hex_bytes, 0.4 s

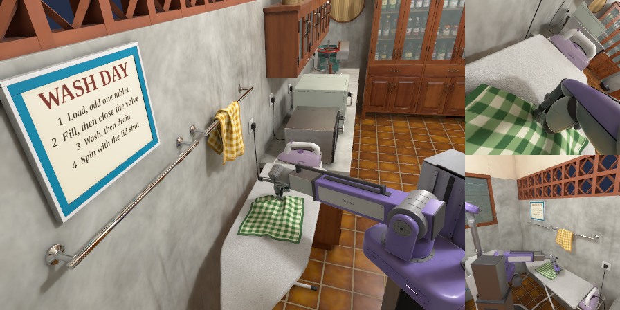R 159 981 1300, -4 100 -8, 36 9 93, 0, tips 15 42 122, 23 45 118, 5 41 119, -8 29 64, -17 31 57. Camera 1879, -4 48 88, 100 9 0

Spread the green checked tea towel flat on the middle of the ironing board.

82CBE27B979E7FD80CFF1800800800800800800800800800800800800800800800
